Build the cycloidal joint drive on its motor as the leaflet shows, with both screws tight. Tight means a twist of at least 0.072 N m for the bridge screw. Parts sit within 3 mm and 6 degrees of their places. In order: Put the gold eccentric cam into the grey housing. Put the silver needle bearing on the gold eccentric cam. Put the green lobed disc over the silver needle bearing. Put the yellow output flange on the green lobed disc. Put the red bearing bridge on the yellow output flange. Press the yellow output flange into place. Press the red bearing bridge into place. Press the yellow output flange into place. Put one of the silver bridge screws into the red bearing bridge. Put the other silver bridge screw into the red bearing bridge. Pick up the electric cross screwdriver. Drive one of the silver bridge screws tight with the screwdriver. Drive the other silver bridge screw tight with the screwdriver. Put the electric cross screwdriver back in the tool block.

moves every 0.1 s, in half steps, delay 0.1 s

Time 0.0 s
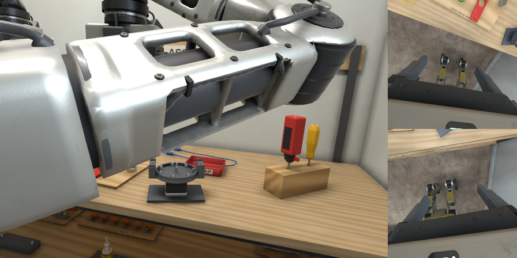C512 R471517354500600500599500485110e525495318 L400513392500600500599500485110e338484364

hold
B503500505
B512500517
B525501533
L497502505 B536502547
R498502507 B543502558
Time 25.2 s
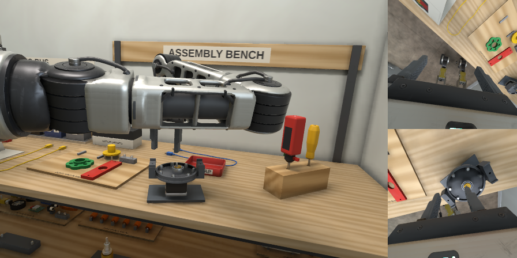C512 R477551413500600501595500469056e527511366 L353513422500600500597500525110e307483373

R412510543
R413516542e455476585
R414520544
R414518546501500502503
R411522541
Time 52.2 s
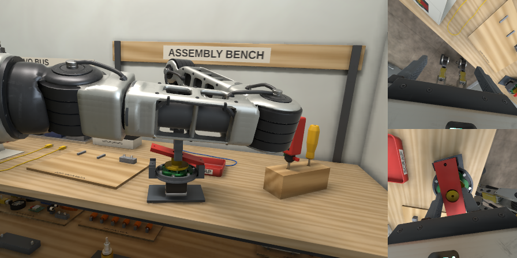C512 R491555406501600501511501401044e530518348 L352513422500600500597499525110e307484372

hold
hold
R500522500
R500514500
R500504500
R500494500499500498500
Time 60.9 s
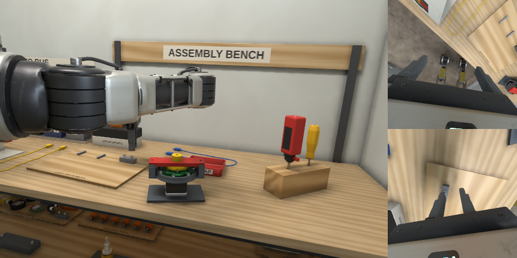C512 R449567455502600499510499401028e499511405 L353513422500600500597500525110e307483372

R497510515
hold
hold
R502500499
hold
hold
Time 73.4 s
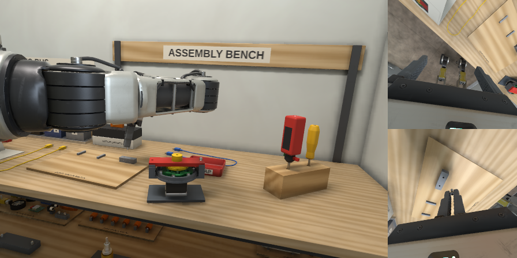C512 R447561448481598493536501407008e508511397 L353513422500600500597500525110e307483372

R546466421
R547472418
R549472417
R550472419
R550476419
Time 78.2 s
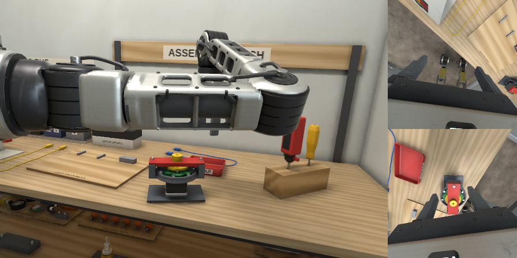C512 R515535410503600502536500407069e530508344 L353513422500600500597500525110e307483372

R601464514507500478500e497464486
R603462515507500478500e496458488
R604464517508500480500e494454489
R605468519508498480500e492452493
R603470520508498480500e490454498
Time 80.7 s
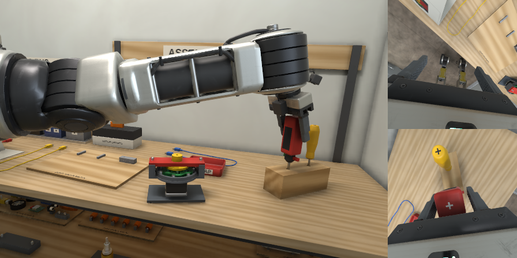C512 R573541420534593516543500410065e528495344 L353513422500600500597500525110e307483372

R500500500500500500460
R500500500500500500460
R500500500500500500460
R500500500500500500490
R502500499499500498490
R502500499499500498490
hold
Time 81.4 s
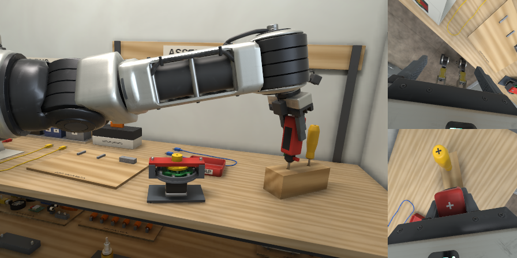C512 R572541420534593516543500410042e528495344 L353513422500600500597500525110e307483372

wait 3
R501480497e501506502
R499456498
R498436501
R496428502
R496436502
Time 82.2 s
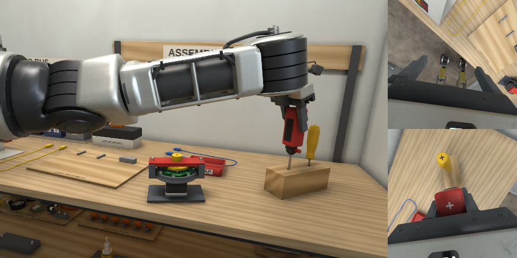C512 R572531420534593516543499410042e528495346 L353513422500600500597500525110e307483372

R496450500
R481462499
R460470497
R436472491
R418470487e497492474
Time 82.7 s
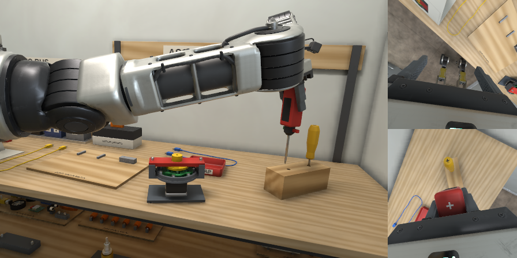C512 R566520419535592516543499410042e527493345 L353513423500600500597500525110e307483372

R406472485
R401474485e490470473
R401474485e482448471
R400478483e477442474
R398480484e476450481
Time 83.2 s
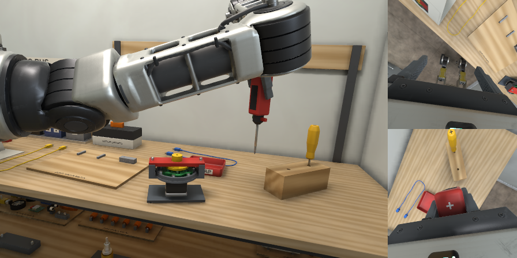C512 R540512415535592516543499410042e524483337 L353513422500600500597500525110e307483372

R396482483e475452486
R396486483e474452489
R398488482
R398488484
R399488486e480466513
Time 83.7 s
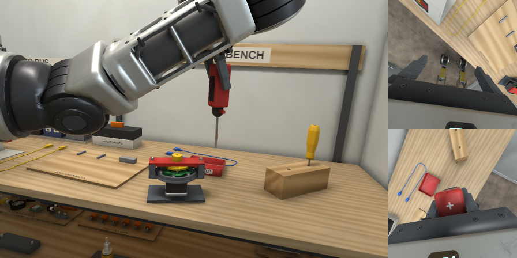C512 R512508410535592516543499410042e518472336 L353513422500600500597500525110e307483372

R399490486
R399492486
R406496485e476466527
R416502486
R434510492
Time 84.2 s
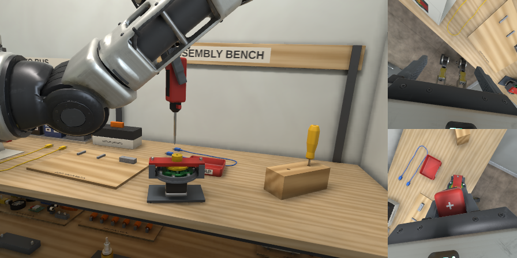C512 R485507406535592516543499410042e510461342 L353513422500600500597500525110e307483372

R454514495e489488522
R476514497
R493512499e511512517
hold
hold
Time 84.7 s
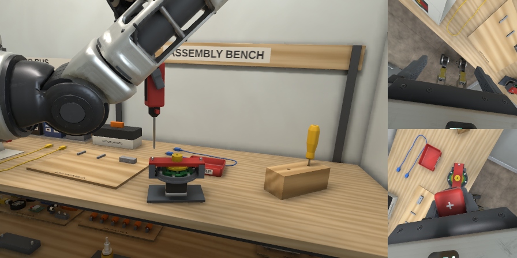C512 R477510405534593516543500410042e510461347 L353513422500600500597500525110e307483372

hold
R497506499
R496516500
R495520498
R495520498
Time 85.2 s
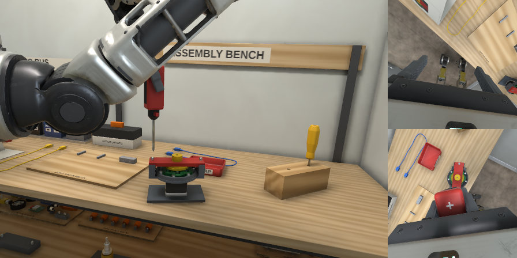C512 R476513405535593516543499410042e510461348 L353513422500600500597500525110e307483372

R497516499
R500512500
R500510500
R500510500
R500512500
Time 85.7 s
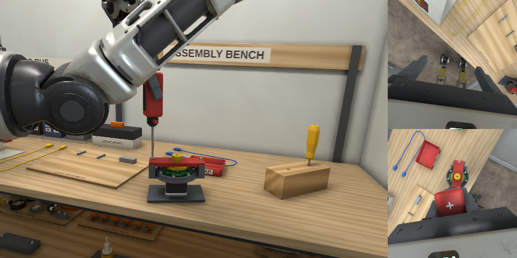C512 R476516405535592516543499410042e511462348 L352513422500600500597500525110e307483372

hold
R501514502
hold
hold
hold
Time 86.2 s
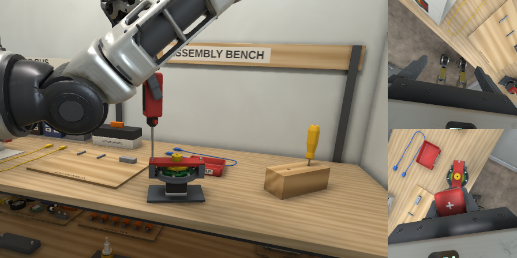C512 R476516405535592516543499410042e511462349 L352513422500600500597500525110e307483372

R503514501
hold
hold
R501514502
hold
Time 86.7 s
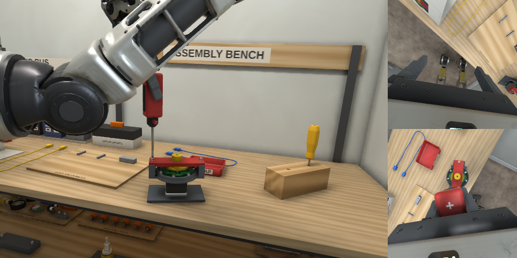C512 R476516405535592516543500410042e511462349 L352513422500600500597500525110e307483372

hold
R503514501
hold
hold
hold
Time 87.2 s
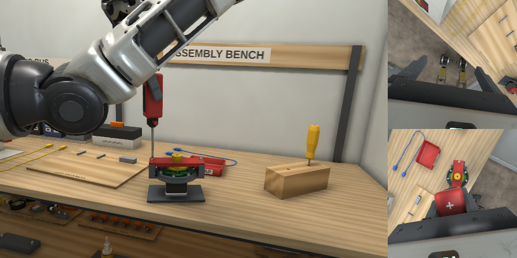C512 R476517405535592516543500410042e511462348 L352513422500600500597500525110e307483372

hold
hold
hold
R501512502
hold
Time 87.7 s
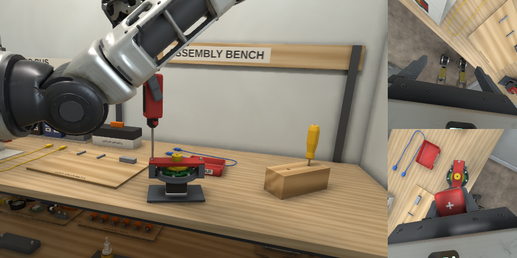C512 R476517405535592516543500410042e511462349 L352513422500600500597500525110e307483372

R500512500
hold
hold
R502512499
hold
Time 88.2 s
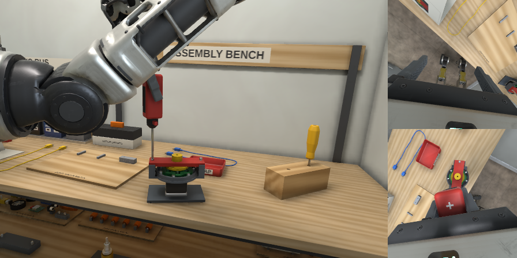C512 R476517405535592517544499410042e511462349 L352513422500600500597500525110e307483372

hold
hold
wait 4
R503512501
R503514501
hold
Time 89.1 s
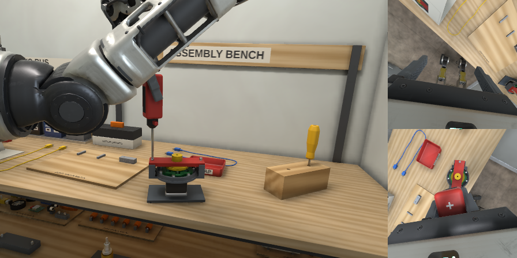C512 R476517405535592517545500410042e511463349 L352513422500600500597500525110e307483372

hold
R503506501
R502500499499502503500
R502500499499492503500
R500500500500482500500
R498500501500478500500
R498498501500478500500
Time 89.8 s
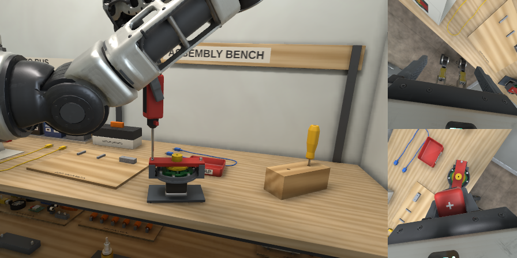C512 R476517405532592520554500416042e514466348 L353513422500600500597500525110e307483372

R498492501498486501500
R498482501
R499478498
R504476500
R520472503
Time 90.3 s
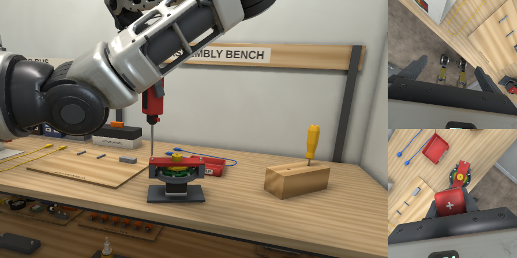C512 R476514405530593522561499420042e515467347 L353513422500600500597500525110e307483372

R540470503e511516478
R567470507e512518459
R587474510e508516448
R596488510e509520450
R596504510
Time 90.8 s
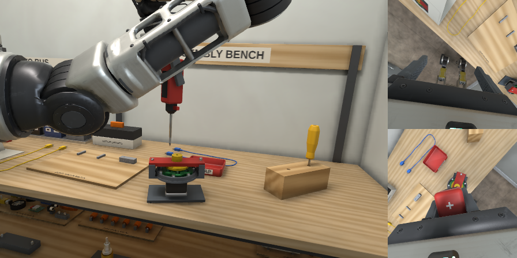C512 R493507407529593522561500420042e518473337 L353513422500600500597500525110e307483372

R578518510e517532477
R552524508
R527518504
R508512502
R501506502
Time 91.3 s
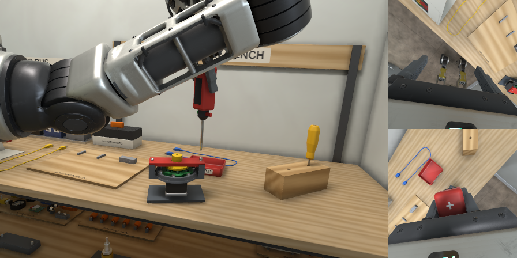C512 R508512409530593522561500420042e521479333 L353513422500600500597500525110e307483372

hold
hold
hold
R497502499
R496508497
R499512498
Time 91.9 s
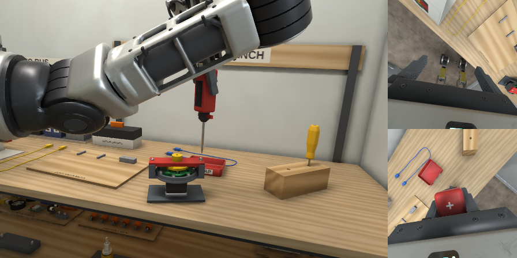C512 R508513409530593522560500420042e521479333 L353513422500600500597500525110e307483372

R499512498
R497512499
R498510501
R500508500
R500508500
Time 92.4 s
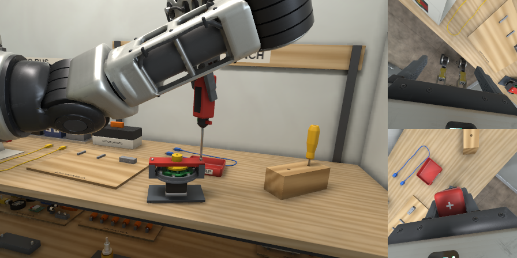C512 R508516409530593522560500420042e522480333 L353513422500600500597500525110e307483372

R500510500
R501512502500500500500
hold
hold
hold
